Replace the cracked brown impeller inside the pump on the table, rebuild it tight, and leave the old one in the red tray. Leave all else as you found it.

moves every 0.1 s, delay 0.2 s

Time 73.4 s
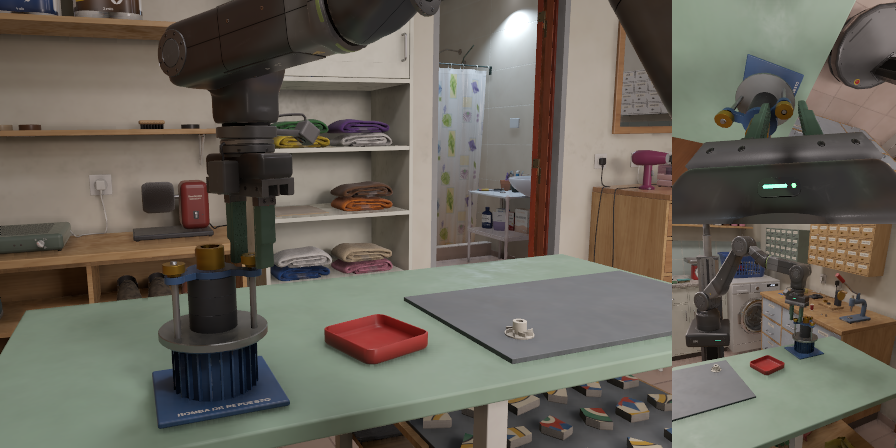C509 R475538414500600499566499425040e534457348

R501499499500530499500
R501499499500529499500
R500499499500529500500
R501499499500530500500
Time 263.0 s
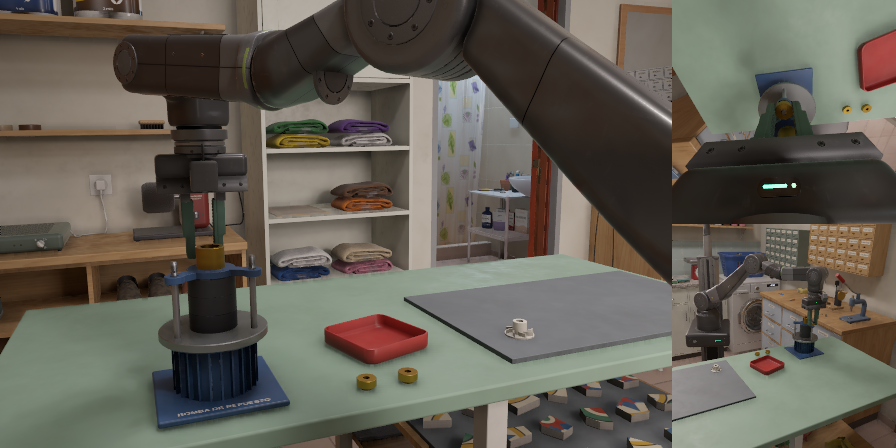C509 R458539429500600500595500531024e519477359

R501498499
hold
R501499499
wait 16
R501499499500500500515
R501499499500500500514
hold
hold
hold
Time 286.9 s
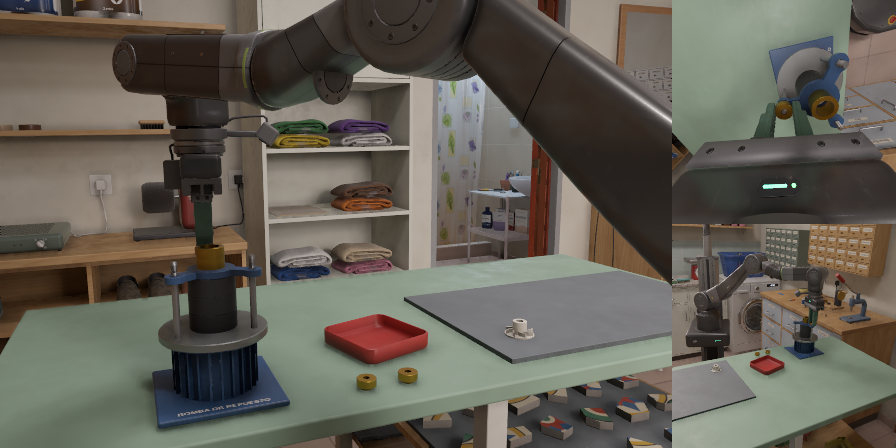C509 R457538429500600500531500405024e519477359

R501498499500462500500
R501498499500462500500
R501498499500461500500
R501498499500461500500
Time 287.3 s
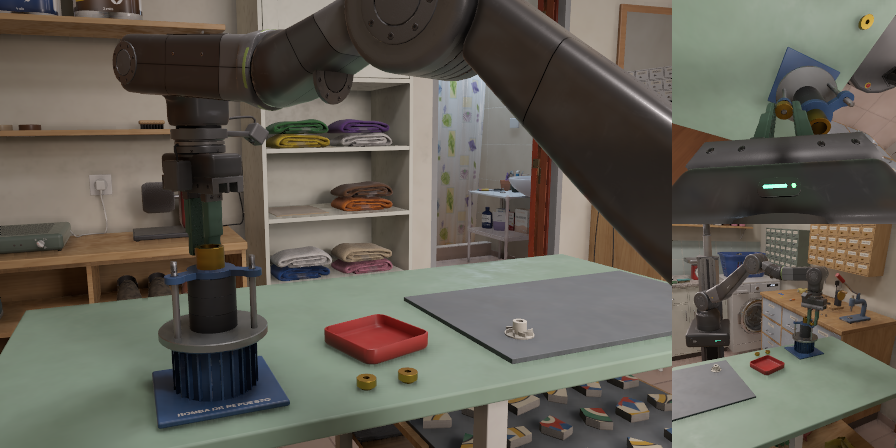C509 R457538429500600500583500445024e519477359

R501498499500462500500
R501498498500462500500
R501498498500461500500
R501498498500467500500
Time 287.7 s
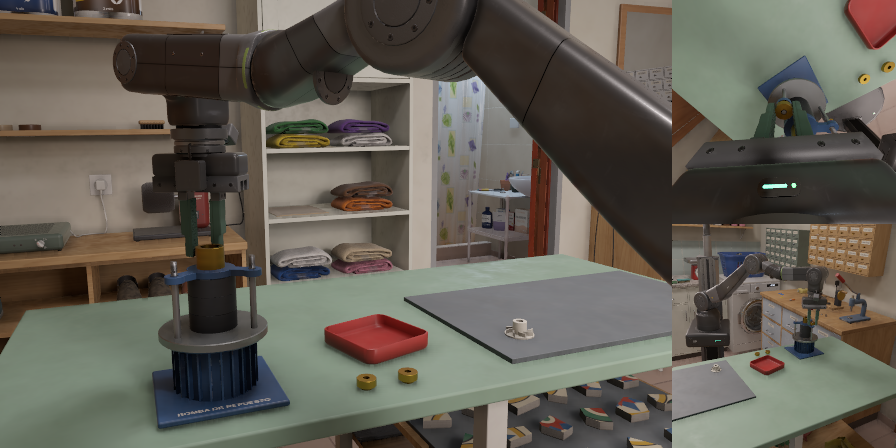C509 R457538429500600500600500494024e519477359

R501498499500483500500
hold
hold
R501499499500500500500
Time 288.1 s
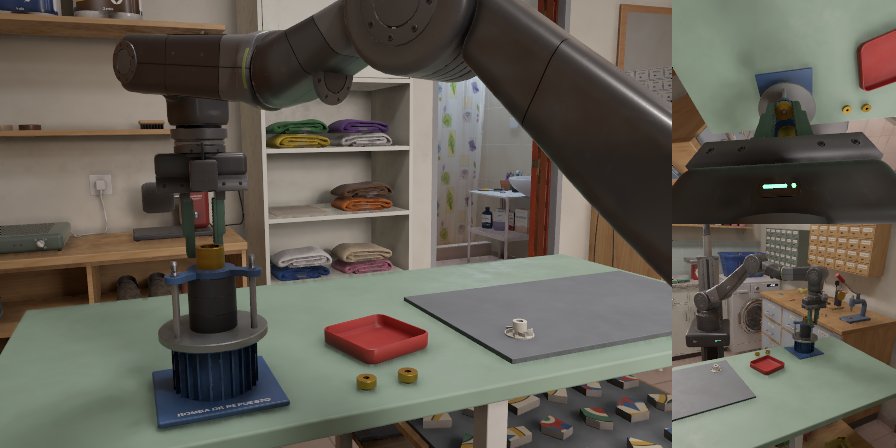C509 R458538429500600500595500531024e519477359

hold
R501498499
hold
R501497499
hold
R501499499
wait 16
R501499499500500500515
R501499499500500500514
hold
hold
hold
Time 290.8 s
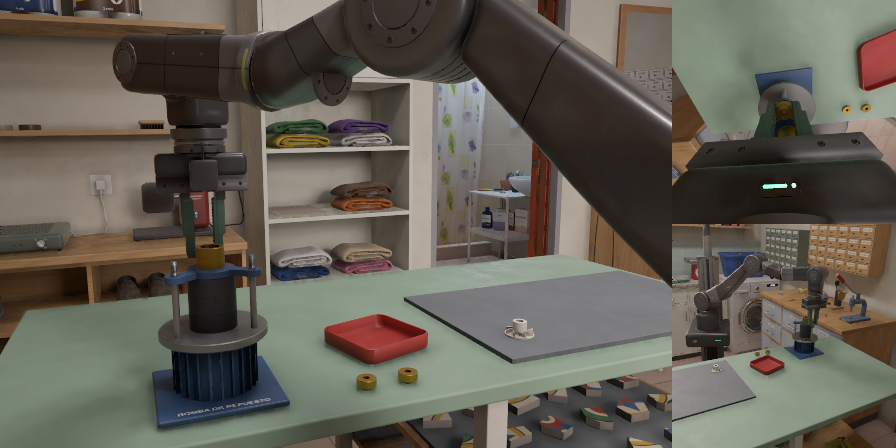C509 R458538429500600500595500531027e519477359

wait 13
R501498498
hold
hold
hold
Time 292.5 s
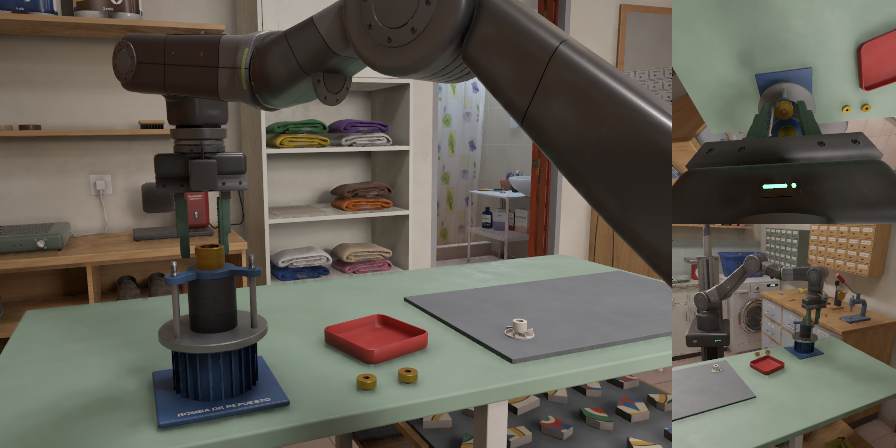C509 R457538429500600500595500531038e519477359

R501499499500507500500
R501499499500519500500
R501499499500527500500
R502499499500530500500
R502499499500530500500
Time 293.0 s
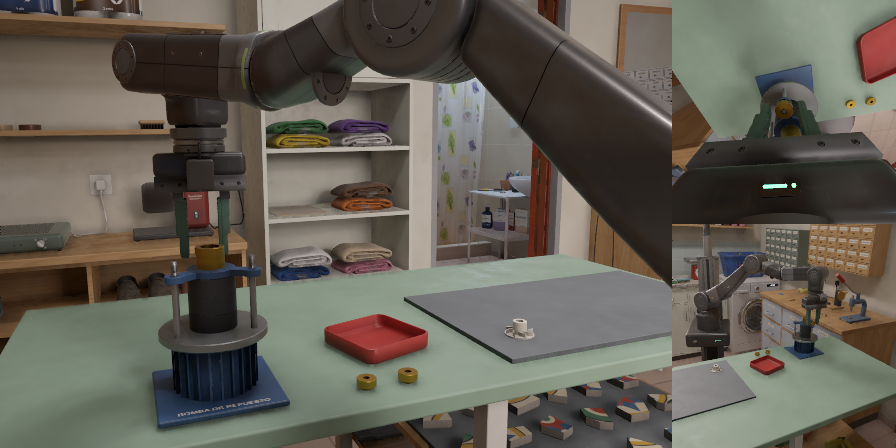C509 R457538429500600499599500512038e519477359

R501499499501530500500
R501499499501530500500
R501498499500530500500
R501498500500530500500
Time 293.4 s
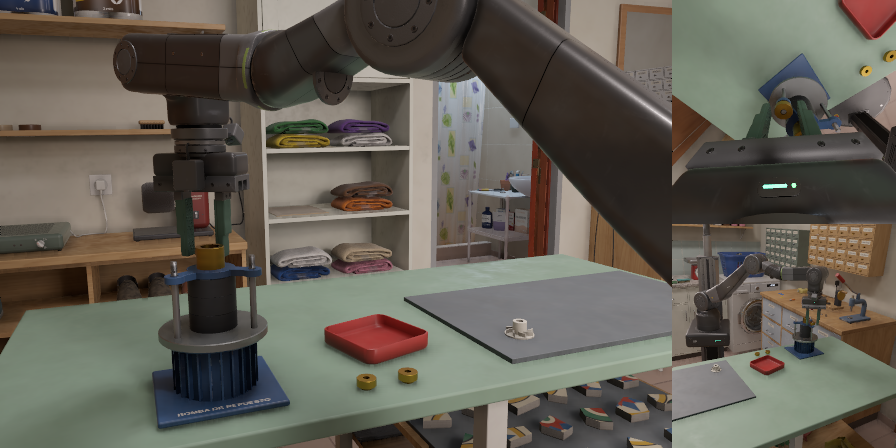C509 R457538429500600500594500466038e519477359

R501499499500530500500
R501499499500529500500
R501499499500529500500
R501499499500530500500
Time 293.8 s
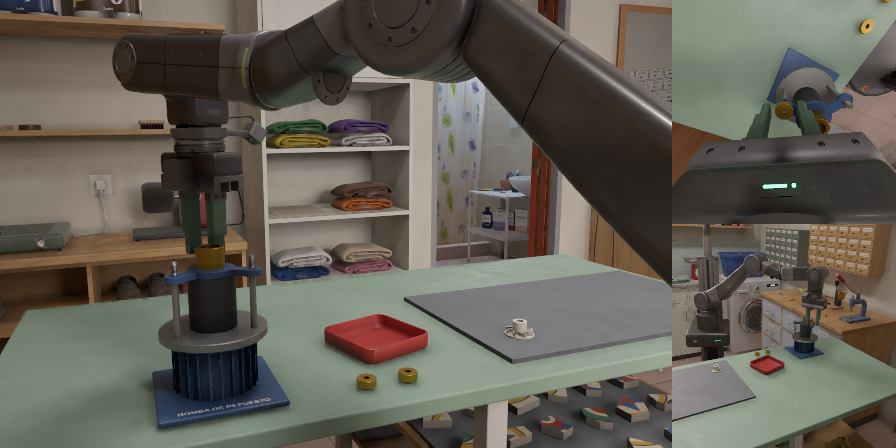C509 R457538429500600500569500427038e519477359

R501499498500530500500
R501499498500530500500
R501499499500530500500
R501499499501530500500
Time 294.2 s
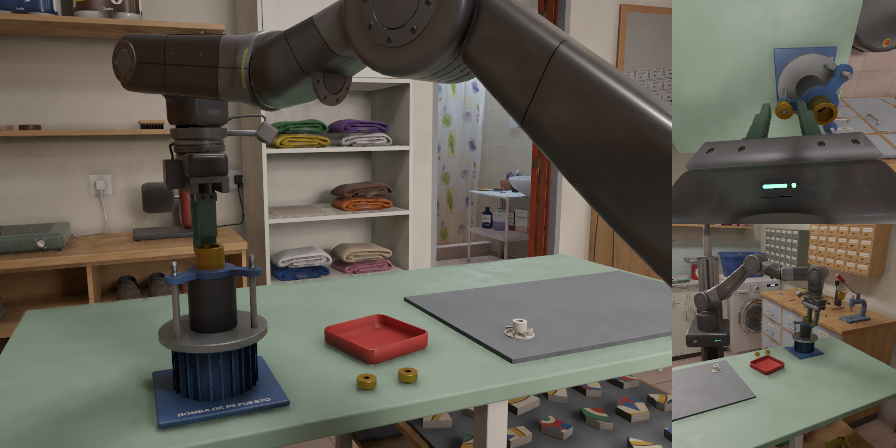C509 R457538429500600500529500404038e519477359

R501499499501530500500
R501498499500529501500
R502499499500529501500
R502499499500530500500
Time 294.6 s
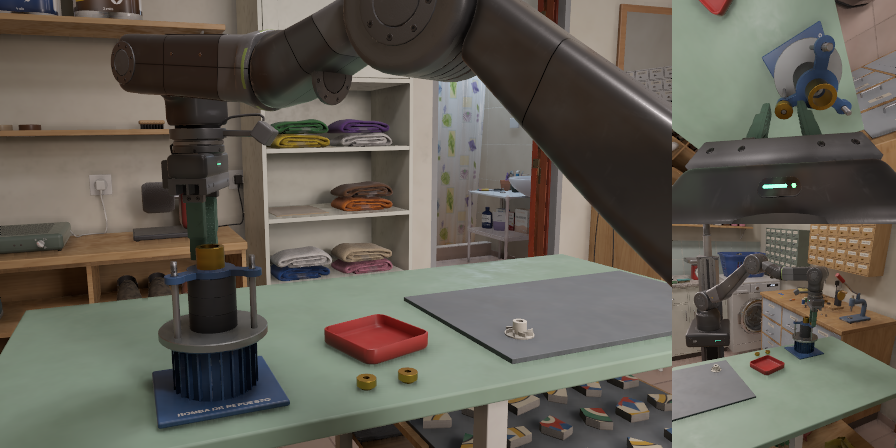C509 R457538429500600500483500401038e519477359

R501498499500530500500
R500499499500530500500
R501499499500530500500
R501499499500530500500
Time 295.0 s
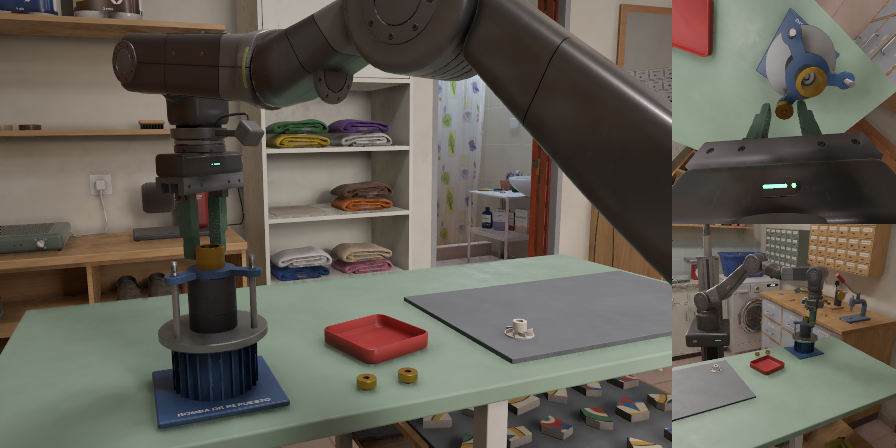C509 R457538429500600500445500416038e519477359

R501499499500530500500
R501499499500529500500
R501499498500522500500
R501499498500511500500
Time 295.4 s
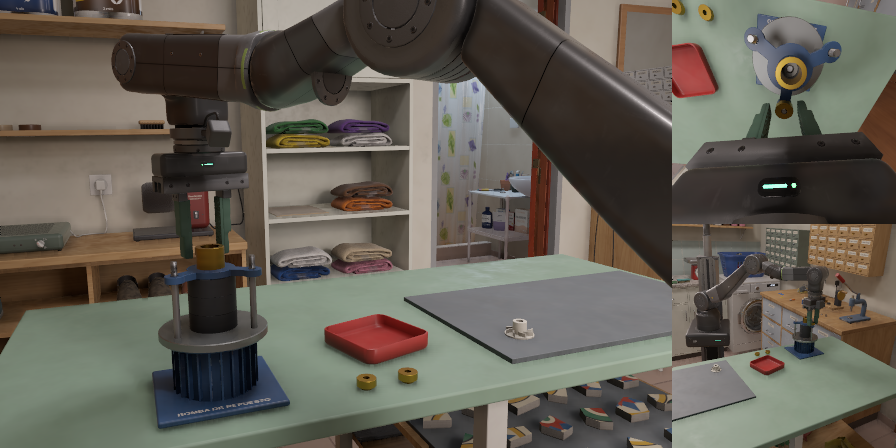C509 R457538429500600500411500455038e519478359

hold
hold
hold
hold
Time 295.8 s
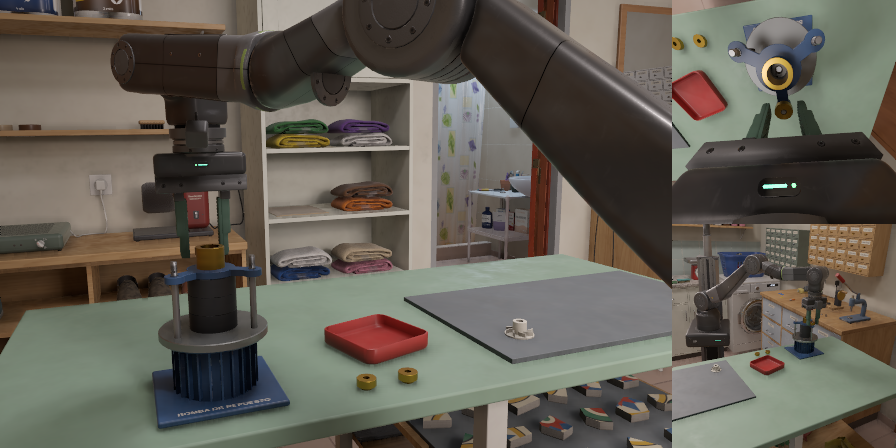C509 R457538429500600500405500469038e519478359

hold
hold
R502499499500500500496
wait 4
R501499499500500501496
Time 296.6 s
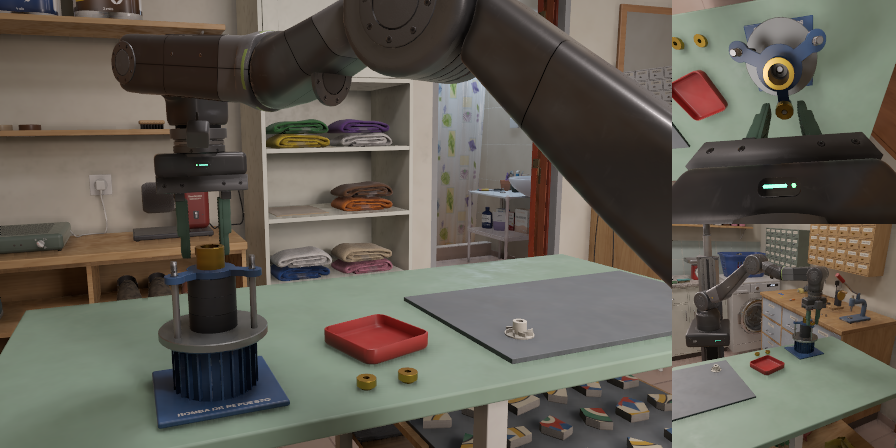C509 R458538429500600500405500469033e519477359

hold
R501498499500500500496
hold
R501499499501500500496
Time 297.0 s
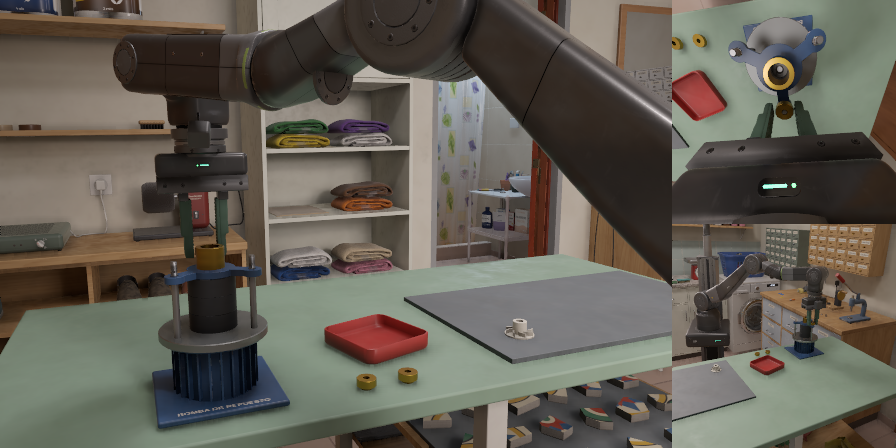C509 R458538429500600500405500469026e519477359

hold
R501499499500500500496
hold
hold
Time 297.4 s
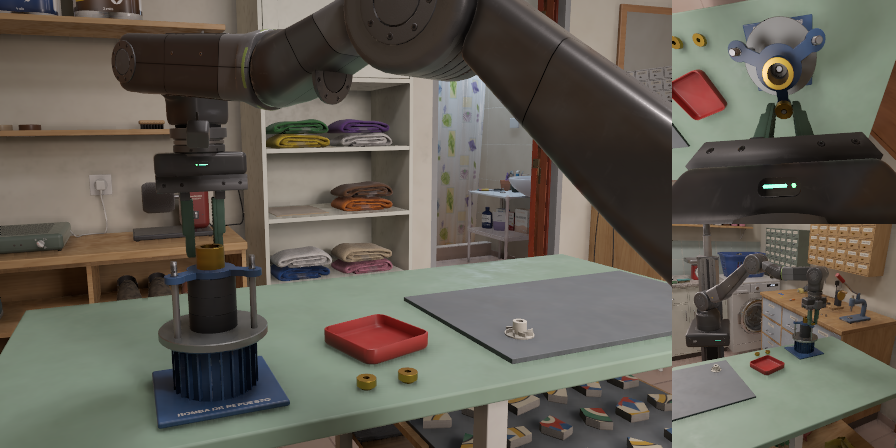C509 R457538429500600500405500469024e519477359

hold
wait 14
R501499499500491500500
R501499499500475500500
R501499499500464500500
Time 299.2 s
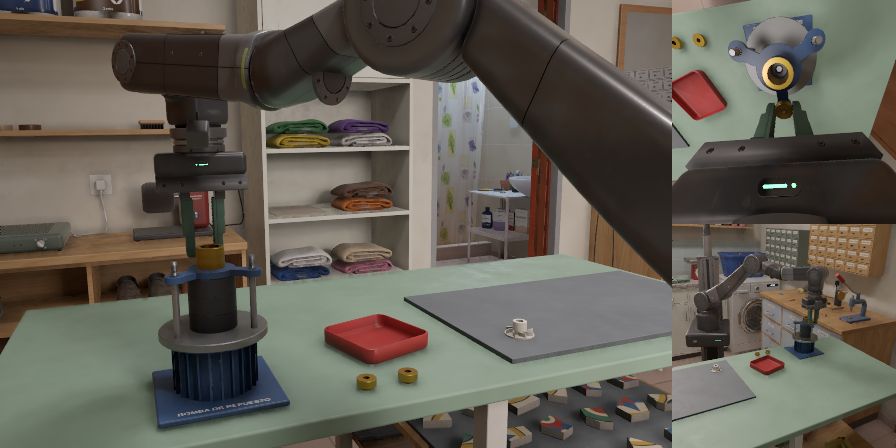C509 R457538429500600500407500464024e519477359

R501499499500462500500
R501499499500462500500
R501499499500461500500
R501499499500461500500
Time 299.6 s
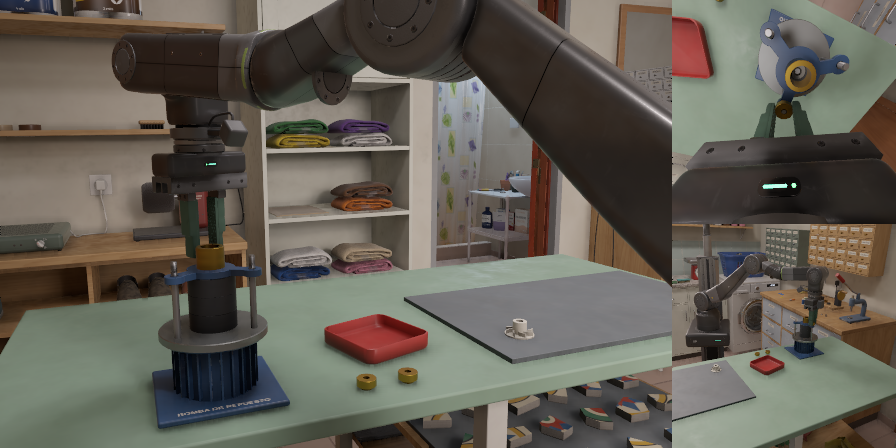C509 R457538429500600500435500424024e519477359

R501499499500462500500
R501499499500462500500
R501499499500461500500
R501499499500461500500
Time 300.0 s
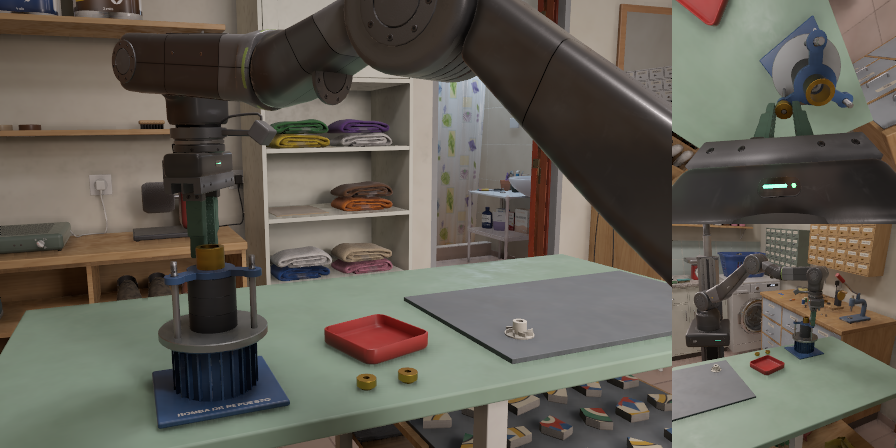C509 R457538429500600500497500400024e519477359

R501499499500462500500
R501499499500462500500
R501499499500461500500
R501499499500461500500
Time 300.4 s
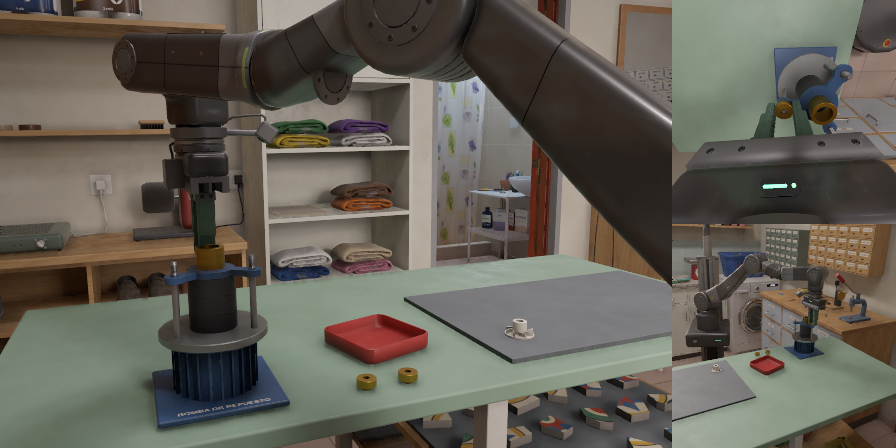C509 R457538429500600500547500412024e519477359

R501499499500462500500
R501499499500462500500
R501499499500461500500
R501499499500461500500
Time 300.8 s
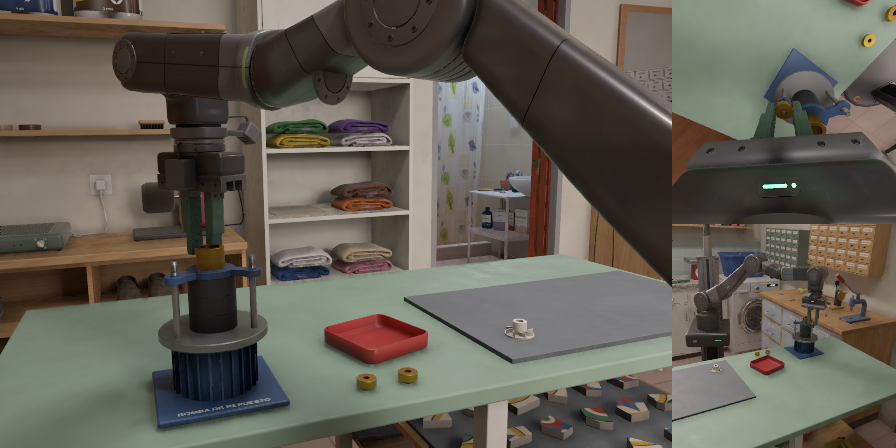C509 R457538429500600500592500460024e519477359

R501499499500461500500
R501499499500462500500
R501499499500471500500
R501499499500486500500
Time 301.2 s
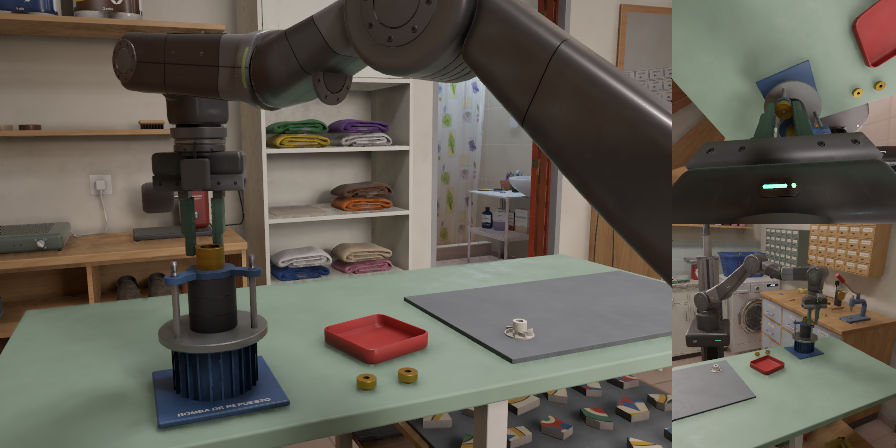C509 R457538429500600500598500519024e519477359

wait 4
R501498499
hold
R501497499
hold
R501499499
hold
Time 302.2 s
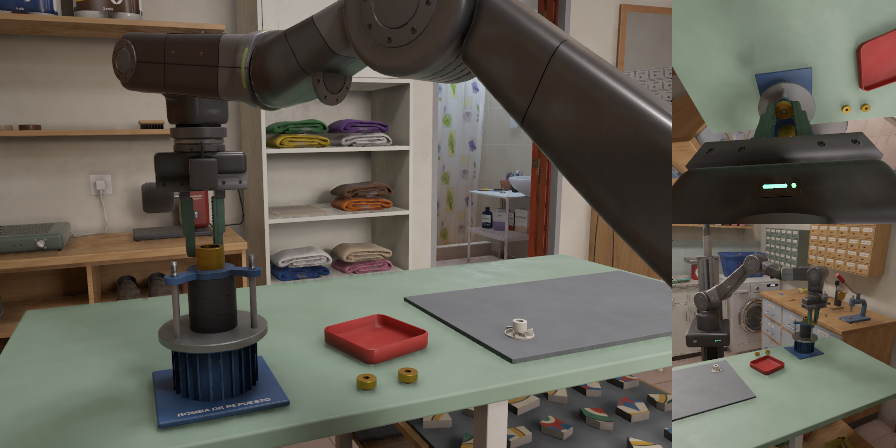C509 R458538429500600500595500531024e519477359

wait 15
R501499499500500500515
R501499499500500500514
hold
hold
hold
hold
hold
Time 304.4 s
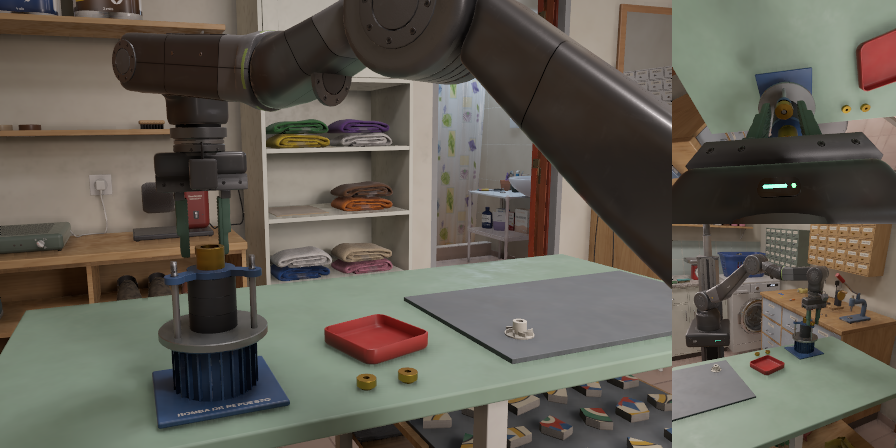C509 R457538429500600500595500531038e519478360

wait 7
R501499499500504500500
R501499499500515500500
R501499499500526500500
R501499499500530500500
R501499498501530500500
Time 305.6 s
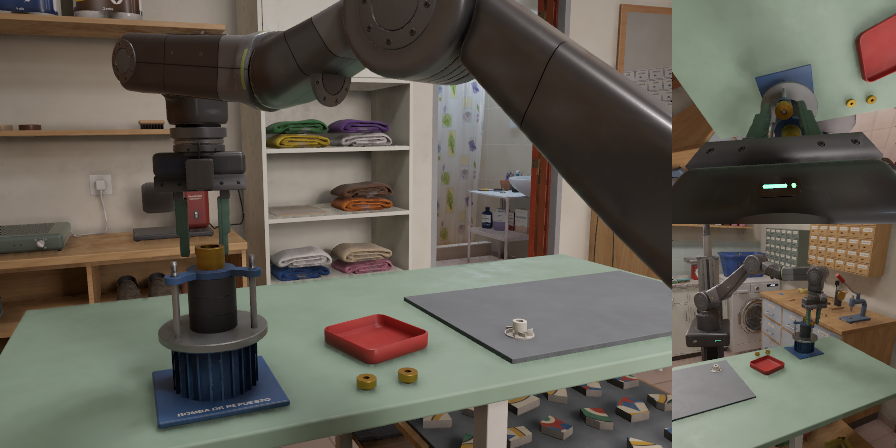C509 R457538429500600499600500510038e519478360

R501499498501530500500
R501498498500529500500
R502499499500529500500
R502499500500530500500
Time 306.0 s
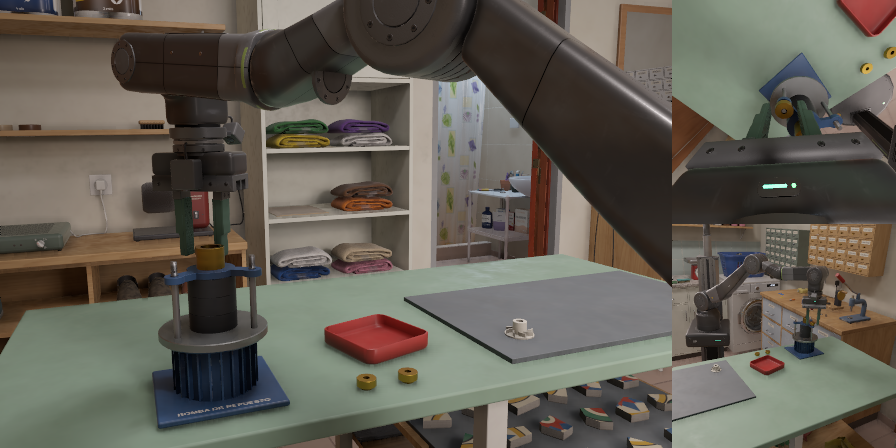C509 R457538429500600500593500464038e519477359

R501498499500530500500
R501499499500530500500
R501499499500530500500
R501499499500530500500
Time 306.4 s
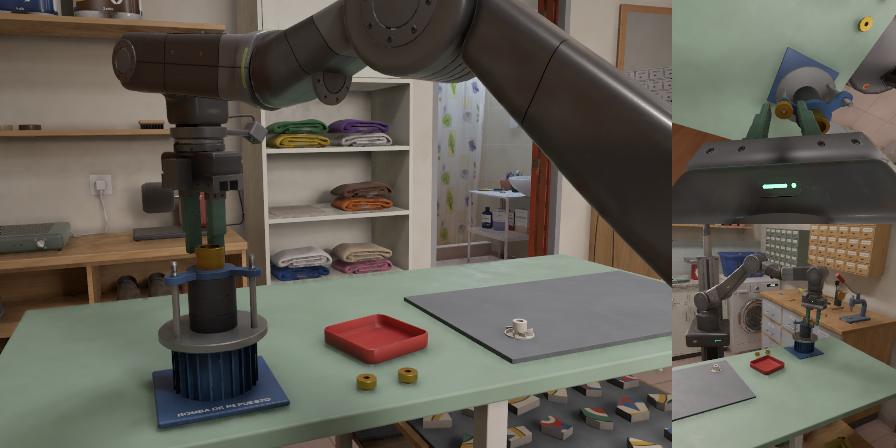C509 R457538429500600500567500426038e519477359

R501499498500530500500
R501499498500529500500
R501499499501529501500
R501499499501530500500
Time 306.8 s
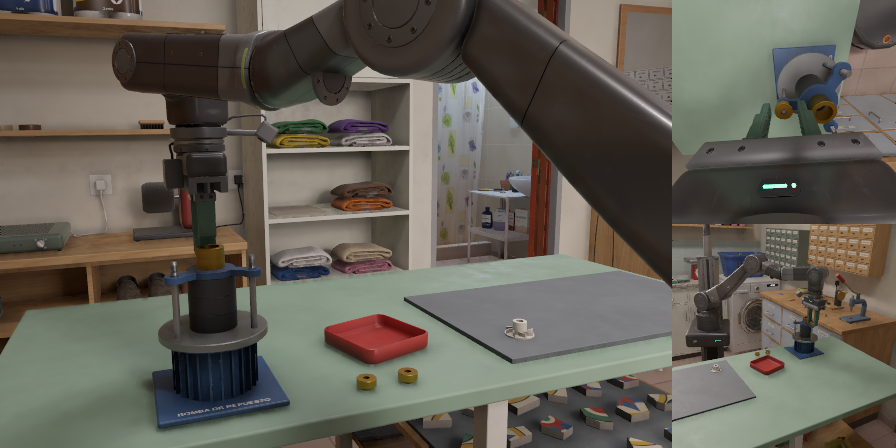C509 R457538429500600499527499404038e519477359

R501498499500530500500
R500499499500530500500
R501499499500530500500
R501499499500530500500
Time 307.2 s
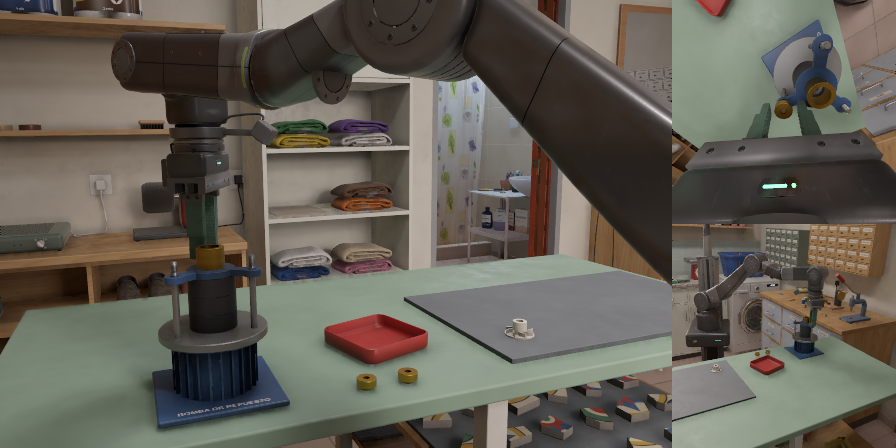C509 R457538429500600500480500402038e519477359

R502499499500530500500
R502499499500529500500
R501498499500529501500
R501499499500530501500
